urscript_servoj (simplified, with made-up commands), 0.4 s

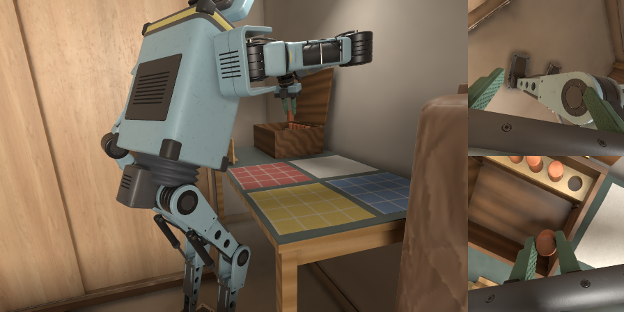R joints 121 43 -93 124 -101 85 -101, 458 -156 981, 28 2 -96, 4 -100 0, 26. L joints -17 13 -4 83 -120 34 -28, 93 234 463, 24 -43 -87, 9 -88 46, 110. Torso joints 425. Base. Camera -558 -711 1073, 72 65 -24, 66 -75 -6
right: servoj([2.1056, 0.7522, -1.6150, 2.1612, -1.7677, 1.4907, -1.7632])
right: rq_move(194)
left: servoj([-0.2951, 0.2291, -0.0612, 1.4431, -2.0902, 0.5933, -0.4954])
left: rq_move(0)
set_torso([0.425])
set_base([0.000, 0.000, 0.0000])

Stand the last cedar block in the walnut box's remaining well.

right: servoj([2.1025, 0.7370, -1.6176, 2.0568, -1.7763, 1.5538, -1.5750])
right: rq_move(217)
